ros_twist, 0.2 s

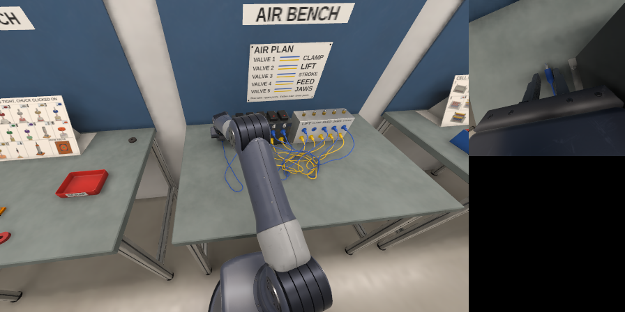R 772 133 24, 50 1 -87, 1 -100 -1, 29. Base. Camera 22 145 657, 69 -8 -72, -11 -99 0

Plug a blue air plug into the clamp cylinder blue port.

twist: {linear: {x: -0.001, y: -0.002, z: -0.027}, angular: {x: 0.00, y: 0.00, z: 0.00}}
gripper: {position: 0.029}
cmd_vel: {linear: {x: 0.000, y: 0.000}, angular: {z: 0.00}}
